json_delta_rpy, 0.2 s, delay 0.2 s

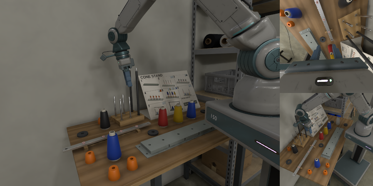R 447 -334 265, -16 0 -99, 5 -100 -1, 40. Base. Camera 534 410 392, -18 -96 -23, -98 20 -5

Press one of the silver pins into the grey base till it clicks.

{"arm": {"position": {"x": 15.7, "y": -35.6, "z": -25.9}, "rotation": {"roll": 0.2, "pitch": 0.2, "yaw": 0.0}}}
